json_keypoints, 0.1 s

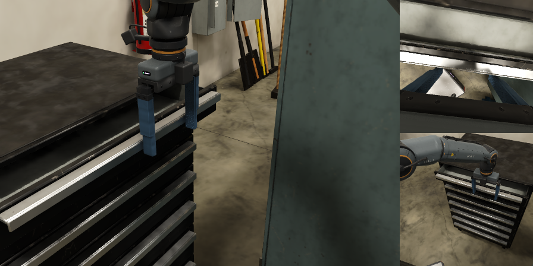R 700 250 40, -1 0 -100, 71 -71 -1, 128. Camera -60 342 450, 87 -17 -47, -19 -98 0
{"arm": {"points": [701.6, 250.1, 160.1, 648.2, 301.9, 40.5, 752.5, 197.6, 39.7]}}

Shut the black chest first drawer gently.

{"arm": {"points": [727.9, 275.8, 160.5, 675.8, 328.2, 40.5, 780.3, 223.8, 40.5]}}
